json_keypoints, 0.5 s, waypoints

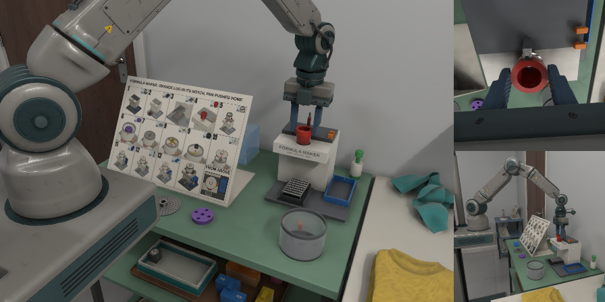R 563 -290 204, 0 0 -100, 0 -100 0, 44. Base. Camera -264 -489 582, 79 40 -47, 45 -89 0
{"arm": {"points": [563.5, -290.7, 324.2, 563.3, -258.4, 204.3, 563.3, -322.6, 204.2]}, "base": [0.0, 0.0, 0.000]}

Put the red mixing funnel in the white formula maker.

{"arm": {"points": [563.5, -291.1, 318.4, 563.4, -260.7, 198.5, 563.4, -321.0, 198.4]}, "base": [0.1, 0.0, 0.000]}
